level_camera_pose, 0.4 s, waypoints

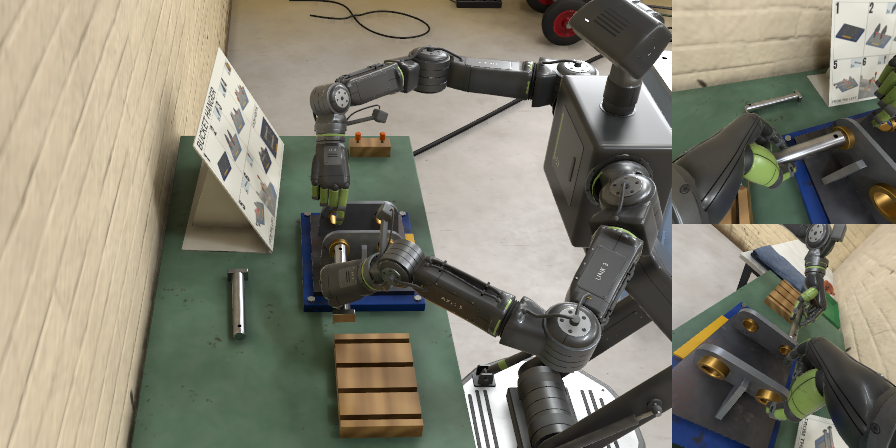R 41 1109 1486, 1 100 -1, 5 -1 -100, 41, tips 15 8 124, 15 85 126, 6 43 74, -10 40 66, -21 40 59. L 50 1138 1281, 6 81 58, 99 -10 3, 9, tips 15 -30 124, 15 -63 125, 7 -45 63, -10 -43 56, -22 -41 51. Base. Camera 2072, 2 61 79, 100 -3 0
R510777621501600499505499400041t500500500i500500500m500500500r500500500l500500500 L513784570506581558599490503009t500500500i500500500m500500500r500500500l500500500 B500500500

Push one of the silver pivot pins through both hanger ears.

Rl499500500 L513784567506581558600490503000t505475491i505525490
